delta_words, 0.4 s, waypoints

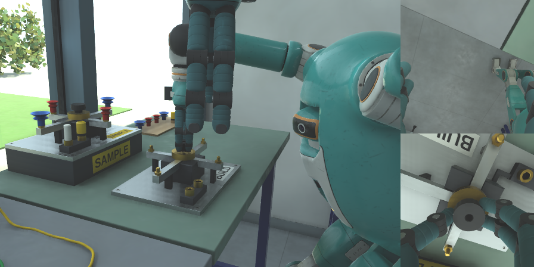R -31 235 776, 1 100 -2, 5 -2 -100, 26, tips 0 -21 145, 12 21 146, -12 21 146. L 12 62 361, 0 100 0, 4 0 100, 126, tips 0 75 145, 12 -74 147, -12 -74 147. Base. Camera 1150, 1 26 96, 100 -3 0

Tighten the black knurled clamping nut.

R right 1 up 1 near 1 cw 52 close 15t500530485i500474489m500474489 L right 0
